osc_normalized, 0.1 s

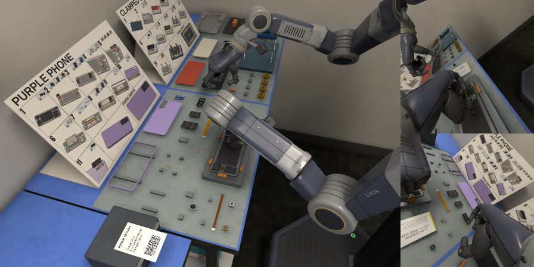R 531 -227 68, 0 0 -100, 84 55 0, 26, tips 16 18 106, 17 75 107, 6 44 75, -10 40 66, -21 39 60. L 436 -51 20, 0 0 -100, 2 100 0, 15, tips 17 -26 107, 18 -66 108, 7 -45 65, -10 -42 57, -22 -41 52. Base. Camera 346 537 636, 23 -67 -71, -95 -30 -3

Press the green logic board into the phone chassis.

[0.000, 0.000, 0.000, 0.000, 0.000, 0.000, 0.46, 0.000, 0.000, 0.000, 0.000, 0.000, 0.000, 0.000, 0.000, 0.000, 0.000, 0.000, 0.000, 0.000, 0.000, 0.000, 0.000, 0.000, 0.000, 0.000, 0.000, 0.000, 0.75, 0.000, 0.014, 0.007, -0.005, -0.016, 0.004, 0.000, 0.000, 0.000, 0.000, 0.000, 0.000, 0.000, 0.000, 0.000, 0.000, 0.000, 0.000]
